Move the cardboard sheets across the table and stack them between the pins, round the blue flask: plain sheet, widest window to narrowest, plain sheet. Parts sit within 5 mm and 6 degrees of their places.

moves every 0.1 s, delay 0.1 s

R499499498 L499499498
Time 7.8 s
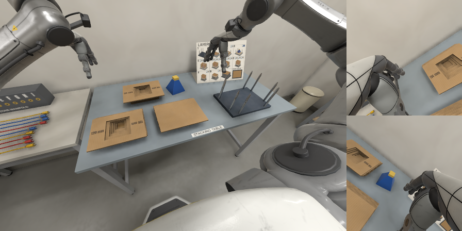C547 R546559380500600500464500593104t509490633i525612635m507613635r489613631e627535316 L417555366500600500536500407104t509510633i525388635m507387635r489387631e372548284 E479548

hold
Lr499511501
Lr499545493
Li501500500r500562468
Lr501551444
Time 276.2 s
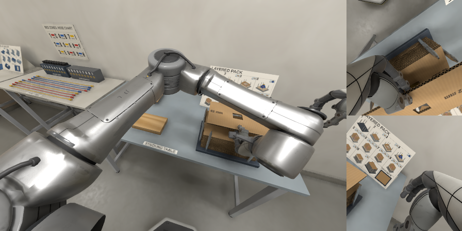C541 R637574329501600508533492594056t513515634i526587635m507587635r489543571e650529214 L567592328528514595497401515002t517462634i525445636m506442635r489454560e494533333 E514541

L499518499497500501500t499477491
L499518499497500501500t498477491
L498514500t498477491m500504499
L498506500499500500500t498477491
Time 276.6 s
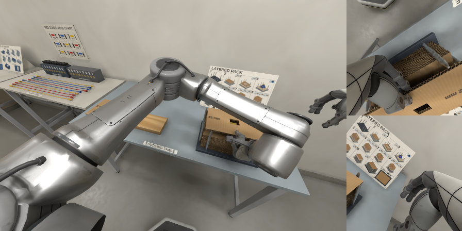C541 R637574329501600508533492594056t513515634i526587635m507587635r489543571e650529214 L567600328527519594498402521002t517462634i525445636m506442635r489454560e494539334 E514541

L499501499t498477491
Lt498477491
Lt498477491
L499498500497501501500t498488496i499507497m500502499
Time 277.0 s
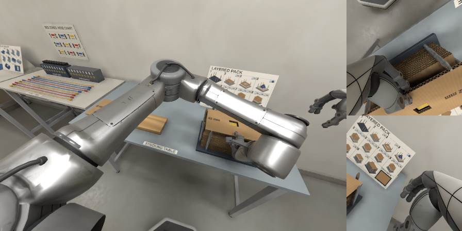C541 R637574329501600508533492594056t513515634i526587635m507587635r489543571e650529214 L567601328527520594498402521002t517462634i525445636m507442635r489454560e494540335 E514541

L498498500492501503500t500501500i500501500m500501500
L498497500489502505500i500499500m500499500
L498497499488503506500
L498498498487503507500t500500499i499499500m500498500
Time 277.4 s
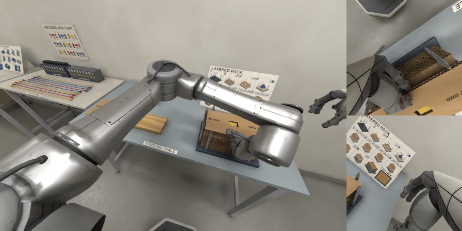C541 R637574329501600508533492594056t513515634i526587635m507587635r489543571e650529214 L567601328528533590504406533005t516464634i525443636m507441636r489454560e491541336 E514541

L498500497487502507500i499499500
L498501498488502506500t499504500i500495500m500495500r500500501
L498501498488502506500t499508500i500487499m500491500r500502505
L497500496490502505500t498510500i501485500m500489500r500501506
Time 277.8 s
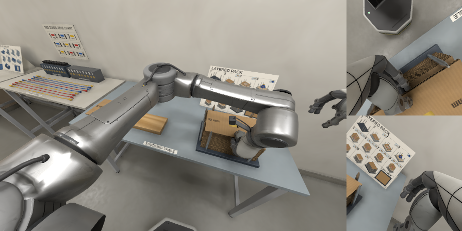C541 R637574329501600508533492594056t513515634i526587635m507587635r489543571e650529214 L566602327527551581515414549012t516466634i525439636m507437636r489454561e488543338 E514541

L495499491t498510500i501487500m500489500r500501506
L492498483t499507500i501491500m500491500r500501505
L489496475500500500500i500496500r500501504
L478496478498500500500t500500501r500501503
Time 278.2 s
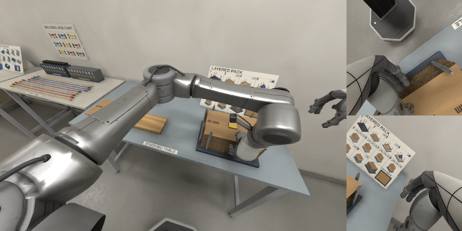C541 R637574329501600508533492594056t513515634i526587635m507587635r489543571e650529214 L564602322526558577518418555038t514478634i526423636m507424636r489456569e488544338 E514541

L461496490495500502500
L448500504494499502500t500498500
L445507514
L446514518
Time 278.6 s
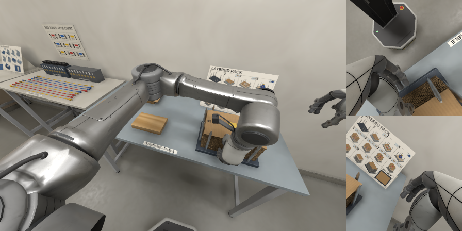C541 R637574329501600508533492594056t513515634i526587635m507587635r489543571e650529214 L548602319525563574519422560038t514477634i525422636m507422636r489457571e478545343 E514541

L447516519
L448516519
L448515519e441506506
L447513520e439503502
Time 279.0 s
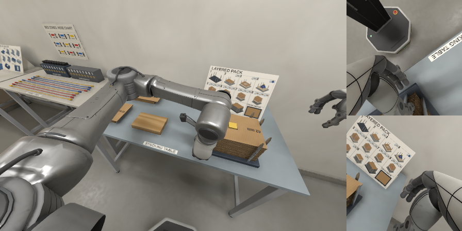C541 R637574329501600508533492594056t513515634i526587635m507587635r489543571e650529214 L526609327525563574519422560037t514476634i525422636m507422636r489457571e455549348 E514541

L446512520e438502498
L446510520
L446508519
L446506519
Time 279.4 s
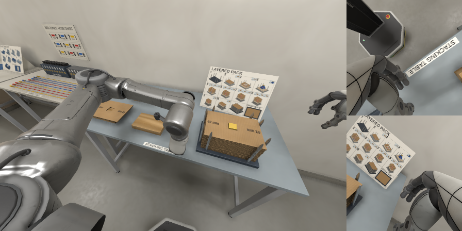C541 R637575329501600508533492594056t513515634i526587635m507587635r489543571e651529214 L504615336525563574519422560037t514476634i525422636m507422636r489457571e428551347 E514541

L446504520
L446503520
L446502520
L446501520
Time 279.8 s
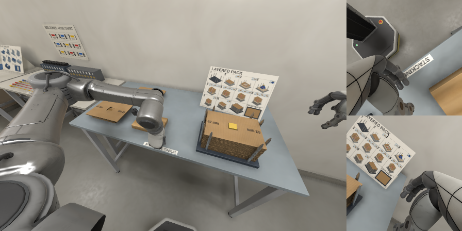C541 R637575329501600508533492594056t513515634i526587635m507587635r489543571e651529214 L482617345525563574519422560037t514476634i525422636m507422636r489457571e400549338 E514541

L446501520e450484461
L446501519
L446501520
L446501519
